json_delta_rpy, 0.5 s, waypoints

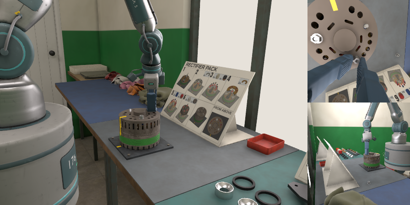R 416 241 135, 4 25 -97, 13 96 26, 15. Camera 328 -632 399, 10 96 -27, 99 -11 0

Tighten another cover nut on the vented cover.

{"arm": {"position": {"x": -0.5, "y": 2.1, "z": 0.3}, "rotation": {"roll": -0.1, "pitch": 0.1, "yaw": 3.3}, "grip": 0.18}}
